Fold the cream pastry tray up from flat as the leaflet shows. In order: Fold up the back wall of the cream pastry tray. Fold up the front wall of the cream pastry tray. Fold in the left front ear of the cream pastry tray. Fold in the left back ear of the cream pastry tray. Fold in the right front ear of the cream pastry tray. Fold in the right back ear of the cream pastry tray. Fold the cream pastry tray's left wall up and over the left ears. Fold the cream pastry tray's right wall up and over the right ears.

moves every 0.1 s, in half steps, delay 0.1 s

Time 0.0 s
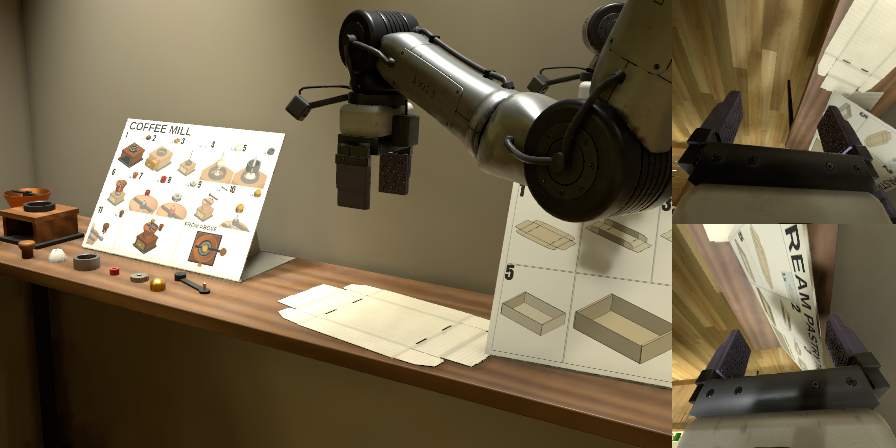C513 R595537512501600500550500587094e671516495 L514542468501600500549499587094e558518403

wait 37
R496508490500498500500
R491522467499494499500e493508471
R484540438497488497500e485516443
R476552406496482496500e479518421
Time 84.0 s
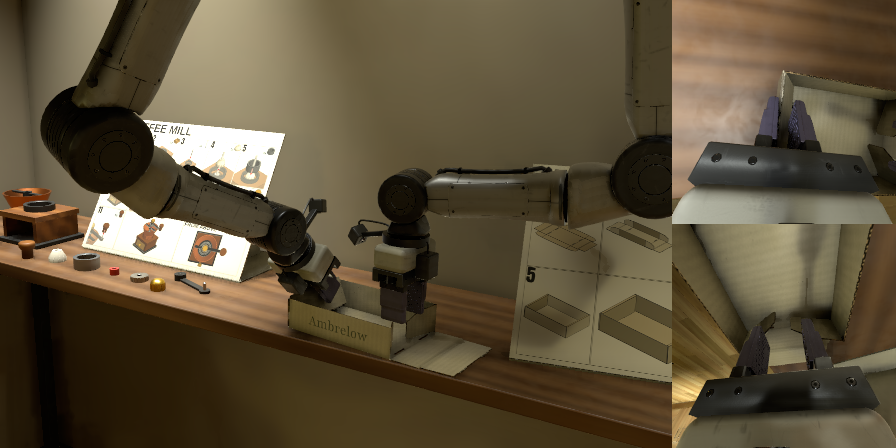C513 R528596510501600500559500580042e603534480 L500597539543573553579497439013e434524459

L502504496498498504500
R501508501 L503506492498498504500
R500510500 L502508493498498504500
L503512494
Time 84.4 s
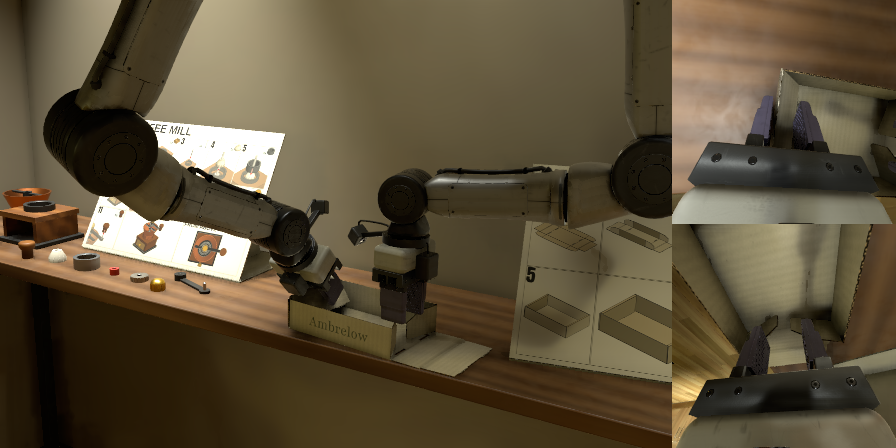C513 R528596510501600500559500580041e603534480 L500598538540575553580499441029e436525456

L501514499500500503500
L501514499
L500512500499500501471
L496508501
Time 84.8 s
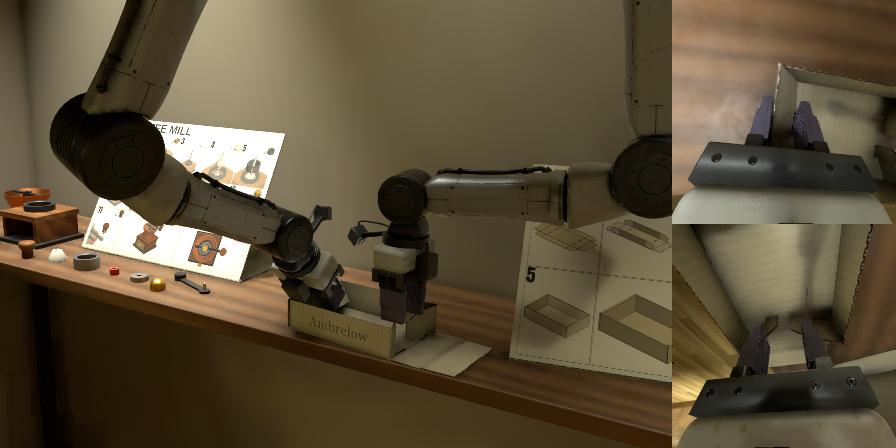C513 R528596510500600500559500581042e603534480 L500600538539575553581500441021e438526457

R503510500 L497506503
L497506503
L500506500
L500504500
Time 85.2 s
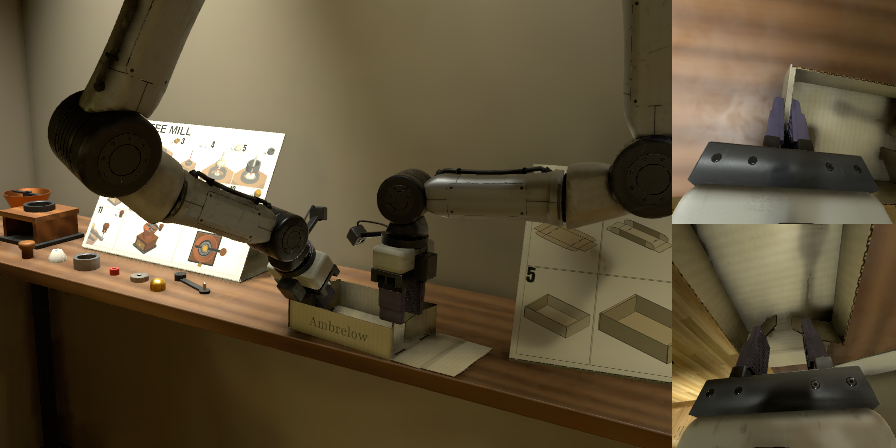C513 R527596510500600500559500580042e603534480 L499600539539576552580499441006e437526458

hold
hold
hold
L500506500500500500509
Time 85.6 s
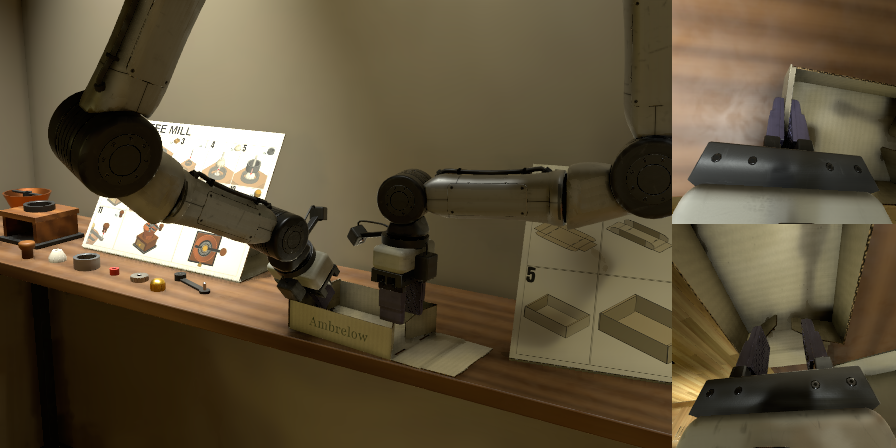C513 R527596510500600499559500580042e603534480 L499600539539576553581500441005e437526458

L500510500
L500514500
L500518500
L500524500
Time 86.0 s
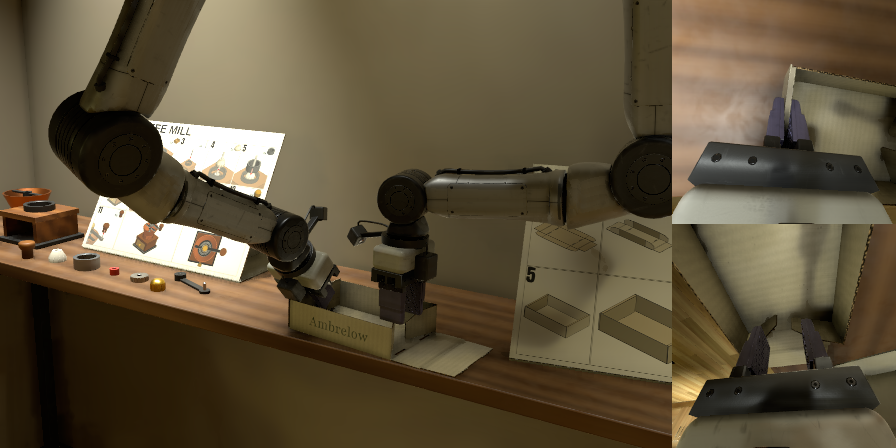C513 R527596510500600499559500580042e603534480 L499600539539576553581500441005e437526458

L500528500
L500532500
L500536500
hold
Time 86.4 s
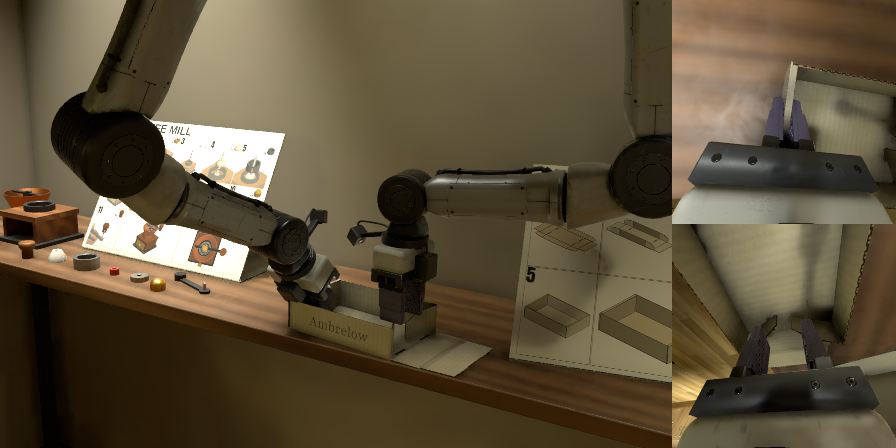C513 R527596510500600499559500580041e603534480 L499602539539576552581499441007e437526459

hold
L501524501503500497500
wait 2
R506502500 L501520501503500497490
R507496502501500499490 L501518501
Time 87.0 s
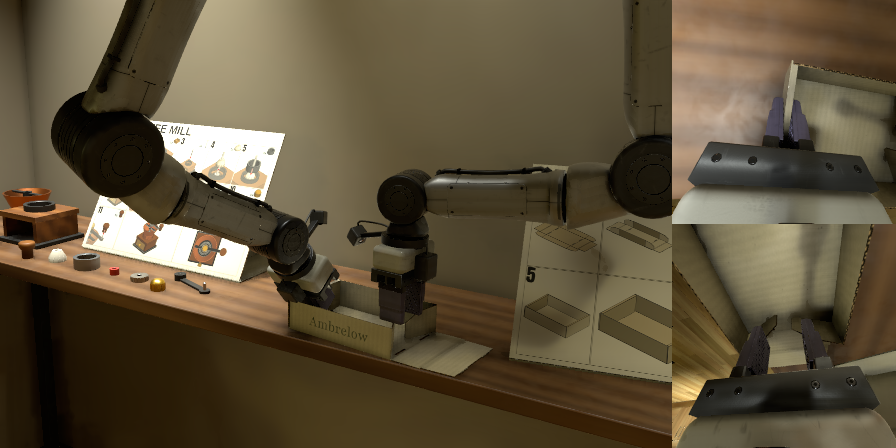C513 R527596510500600499559501580041e603534480 L499602539538577551581499441007e437526459

R508486500 L501514501
R511478498500502500478 L503512500
R520482487500508500500 L503512500506500497500
R532490476500516500469
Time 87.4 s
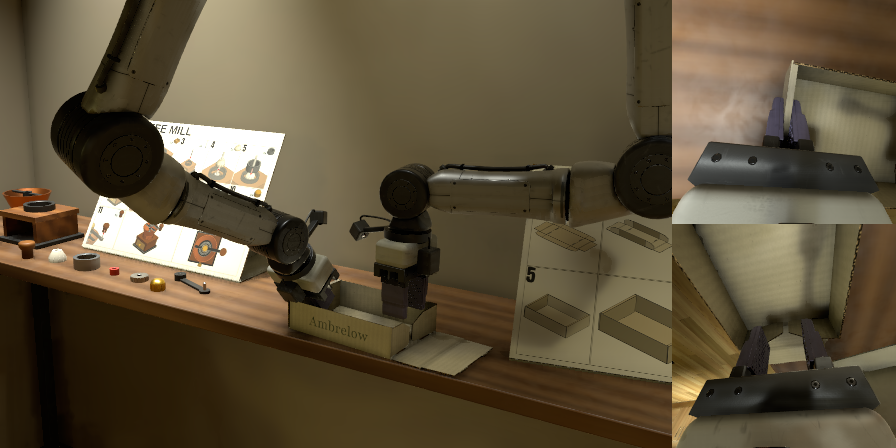C513 R529593510500600499560500580038e605534478 L499602539538577551581499441006e437526459

R548496464500530500500
R560498456500544500475
R564504455500560500500
R560510459500572500500
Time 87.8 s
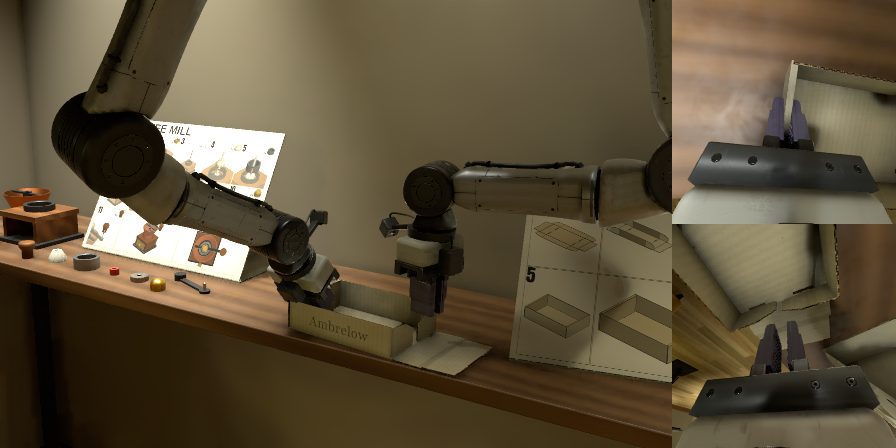C513 R540592502500600499579500561002e614530464 L499602539538577551581499441006e437526459

R553516463501580499500
R545520464501584499500
R537522469500584500500
R531520477500582500500e474474434
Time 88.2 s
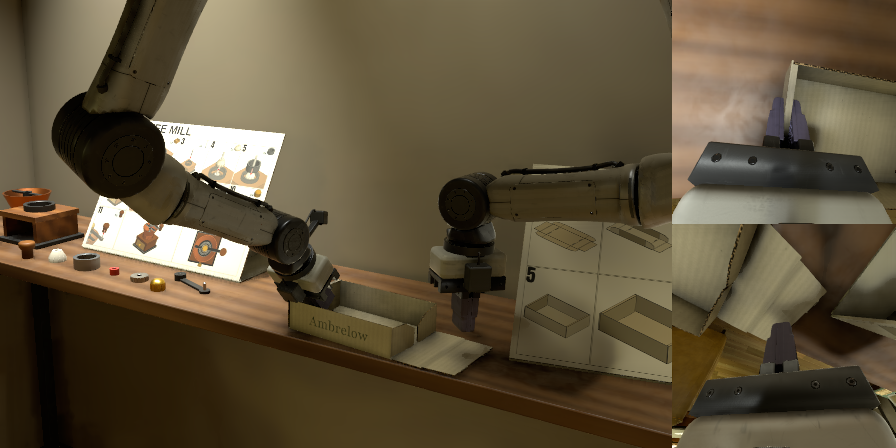C513 R550595494500600500600500506000e613523446 L499602539538577551581499441006e437526459

R523520484500578500500e466478445
R518520487500572500500e458478452
R512516489500558500500e462482464
R509512495501540499500
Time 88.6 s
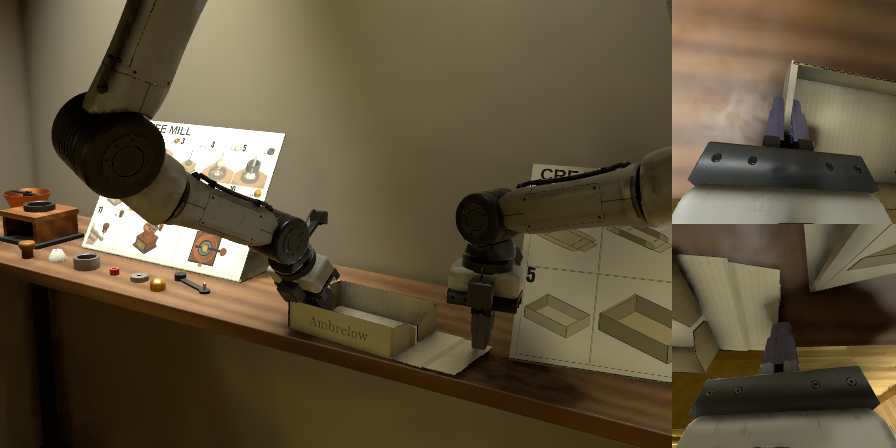C513 R555600491499600499588500452000e606519436 L499602539538577551581499441006e438526459

R506506497501520499500
R503502497499506499500
hold
R500500500500500500500
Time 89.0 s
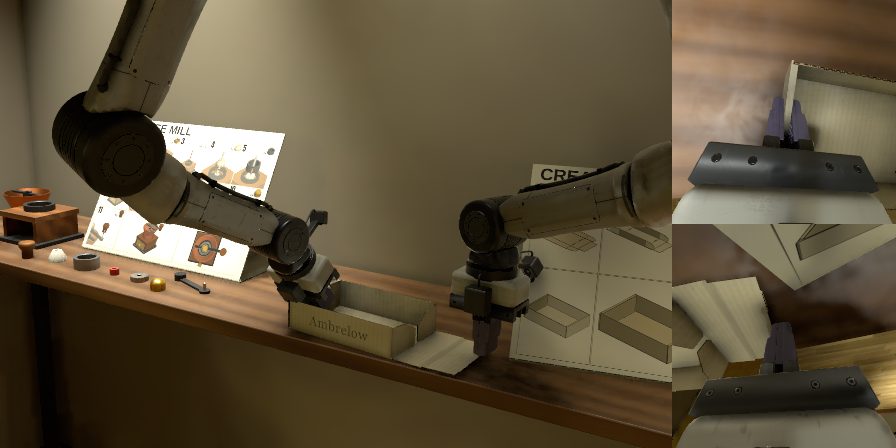C513 R556601491500600499580500441000e603518434 L499602539538577551581499441006e438526459

R501502499
R503512500
R506522500500498500500
R506526503
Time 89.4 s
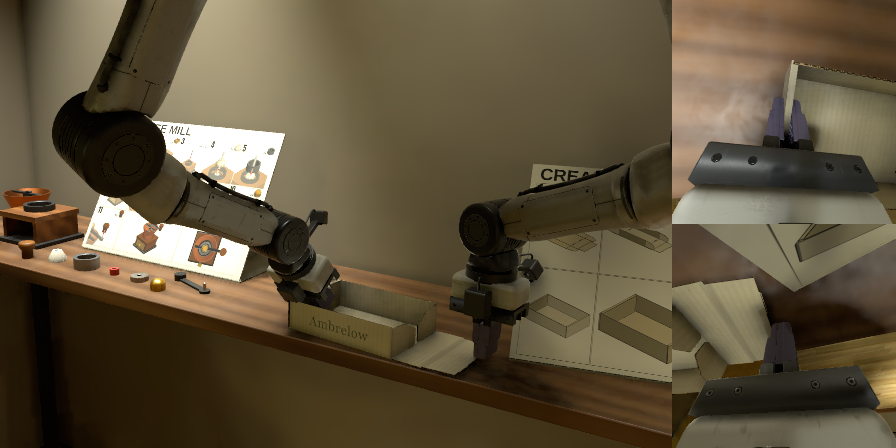C513 R556603491500600500581500441000e603519435 L499602539538577551581499441006e438526459

R506526500
R501520501
R497512500
R493508504
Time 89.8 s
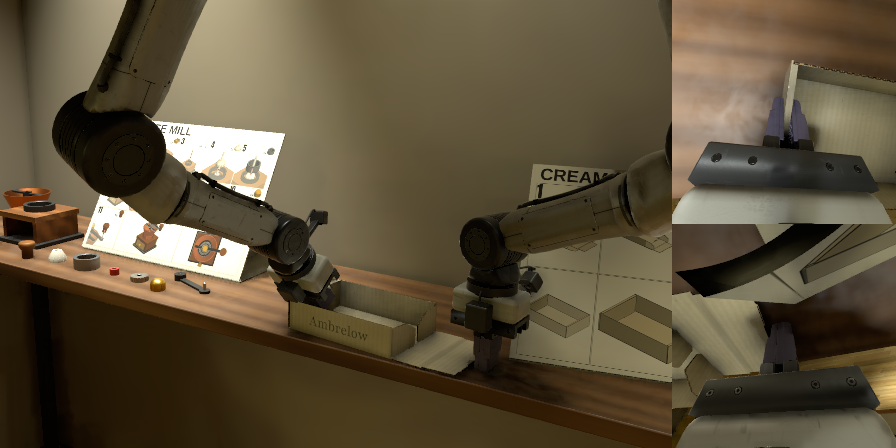C513 R557607491500600499581500441000e603520436 L499602539538577551581500441006e438526459

R487506507
R484506509
R483506511
R484500509504500504500
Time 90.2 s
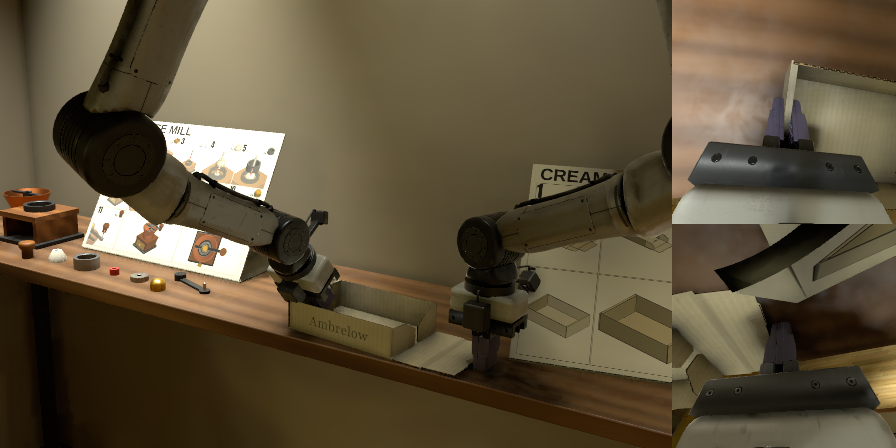C513 R556607491501600499581499441000e602520437 L499602539538577551581500441006e437526459

R487494509505500506500
R494488505508500512500
R490480507513500518500
R487480509516500523500
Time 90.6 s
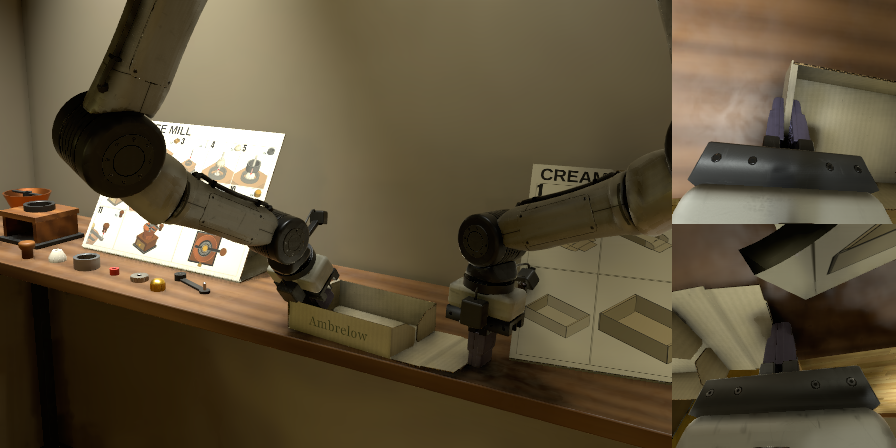C513 R554604492493600505581508441000e604519435 L498602539538577551581500441006e437526459

R485482511519498526500
R482484513520498528500
R478484515520500528500
R475490517519500526500
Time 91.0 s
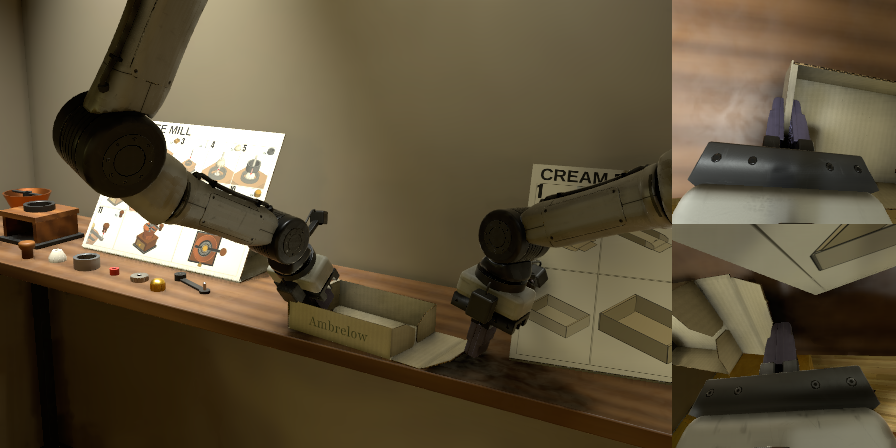C513 R552601494475595517577530444000e611516433 L498602539538577552581500441006e437526459

R475496517516500523514
R482502513509500513507
R487502509504500504515e501508510
R487496509
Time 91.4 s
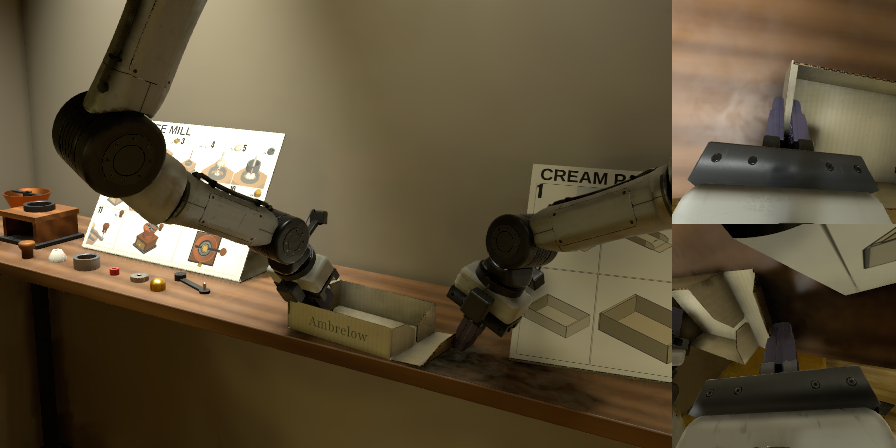C513 R548601497466591524573542447003e613517435 L498602539538577551581500441006e438526459

R490486507500498500526
R487480509
R485480511500500500536
R487482509
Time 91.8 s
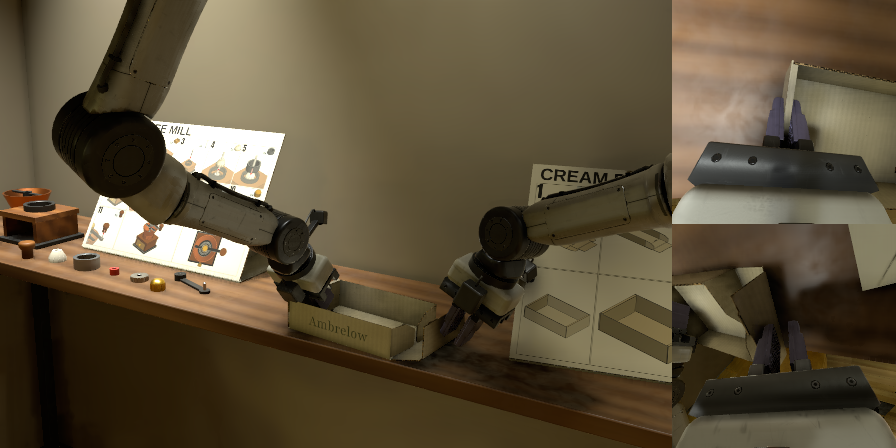C513 R545597499466591524574542447023e612517435 L498602539538577551581500441006e437526459

R485484511500500500527
R484488515
R484492518
R483498523
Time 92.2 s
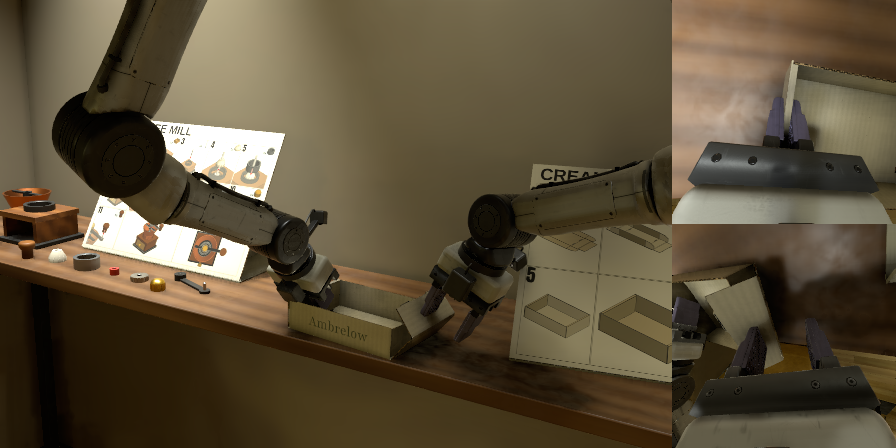C513 R542594502465591524574542447050e609518436 L498602539538577551581500441006e438526459

R482502530
R481504536
R486506535500500500490
R489508535
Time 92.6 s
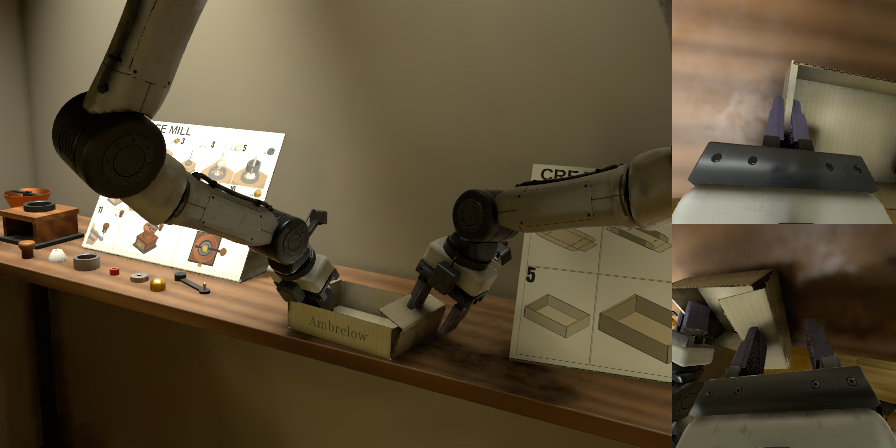C513 R537595508465591524574543447050e605522441 L498602539538577551581500441006e438526459

R489510532500502500481
R490508525
R494504517
R498502507
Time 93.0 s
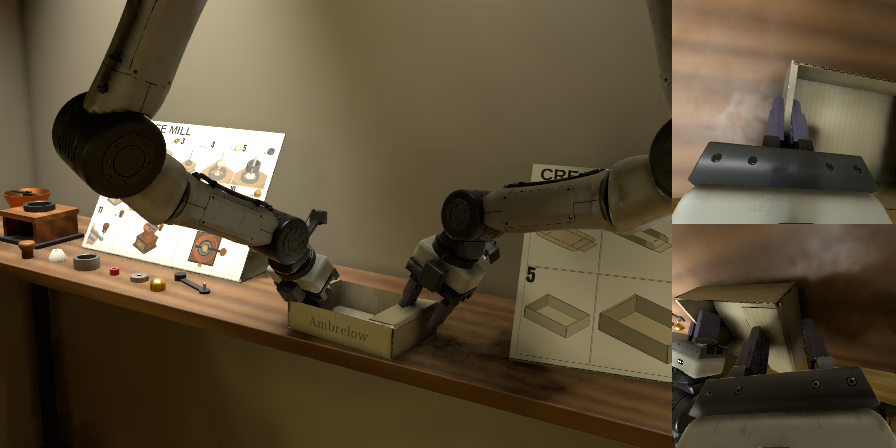C513 R535596514465590525573543447034e602525445 L498602539538577552581500441006e438526459

R501500504
hold
hold
hold
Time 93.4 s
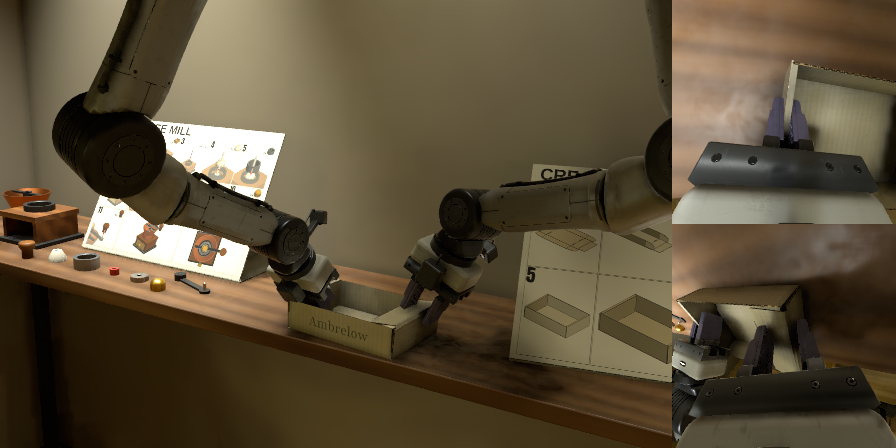C513 R535596515465590524573543447032e602525445 L498602539538577552581500441006e438526459

R501502501498500486500
R500504503495502474500
R496504501496504466500e443504500
R499508499497504462500
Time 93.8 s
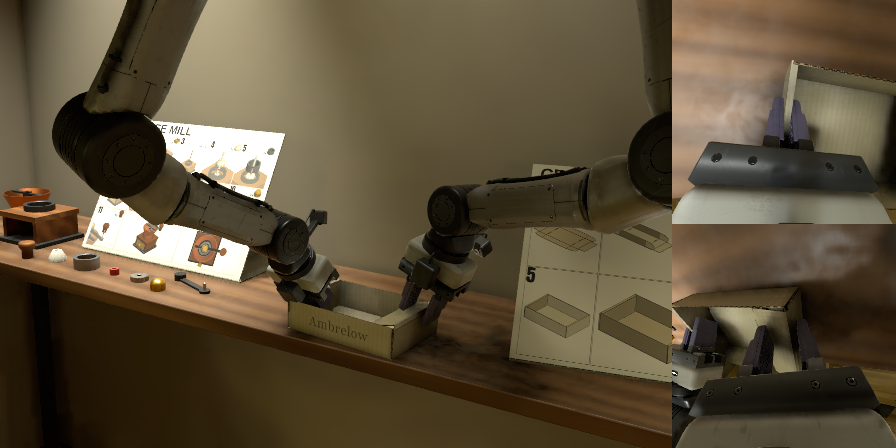C513 R534596515480595523578530445031e594525445 L498602539538577552581500441006e438526459

R500510497499504460500
R501512499502506460500
R501512499507506464500e469506520
R502514496514504465496e486510526
